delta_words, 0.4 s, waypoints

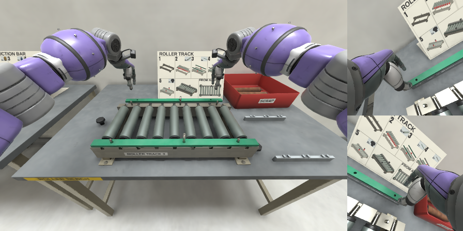R 209 246 558, 0 100 -1, -1 1 100, 26, tips 15 18 125, 15 76 126, 6 44 74, -10 40 66. L -209 247 558, 0 100 -1, 0 -1 -100, 25, tips 15 -19 124, 15 -75 125, 6 -43 74, -10 -40 66. Base. Head 0 39. Camera 1203, 0 63 78, 100 0 0

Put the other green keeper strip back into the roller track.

R right 1 down 65 away 13 tipaway 0t500500500i500500500m500500500r500500500 L down 64 away 12 tipaway 0 close 1t500500500i500499500m501500500r500500500 B500500500
